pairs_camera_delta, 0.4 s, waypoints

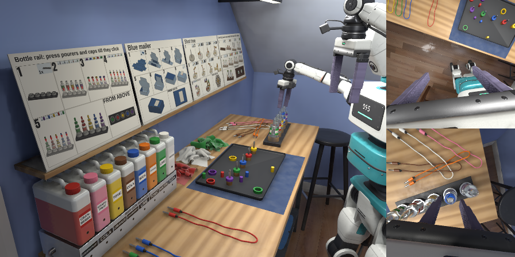R 568 -147 1859, -6 91 41, 80 -20 57, 52. L 470 -109 920, 0 94 34, 2 -34 94, 128. Base. Camera 1548, 0 -94 -34

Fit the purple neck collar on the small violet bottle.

R: position x=+0 y=-12 z=-5 rotation rx=+0.0 ry=+0.2 rz=-0.6 | L: position x=+0 y=+0 z=+0 | base forward=+0 left=+0 turn_left=+0.0
